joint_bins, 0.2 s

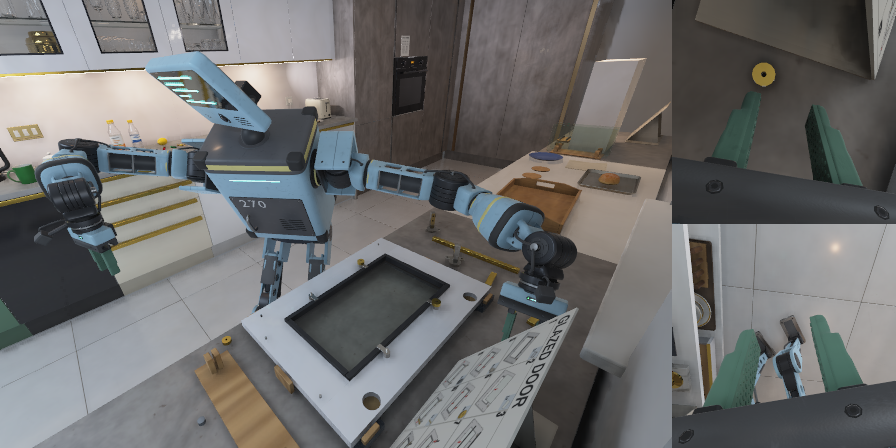R joints 148 57 -116 111 -76 84 -115, 473 -301 164, 0 0 -100, -26 -97 0, 40. L joints 79 81 -50 56 -72 71 119, 483 700 73, 41 -20 -89, -49 -87 -3, 36. Torso joints 380. Base. Camera 978 446 610, -86 -21 -47, -21 98 -5

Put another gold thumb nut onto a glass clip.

128 128 128 128 128 128 128 93 146 113 111 101 129 127 126 84 128 128 128 128
